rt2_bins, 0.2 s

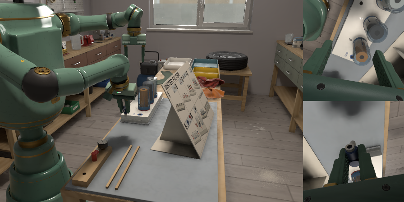R 446 22 138, -1 34 -94, -100 -1 1, 16. L 401 312 281, 0 0 -100, 98 22 0, 67. Base. Camera 773 -874 539, -22 91 -36, 97 23 0

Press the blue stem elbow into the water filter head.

0 133 168 125 128 128 128 235 128 128 128 128 128 128 99 128 128 128
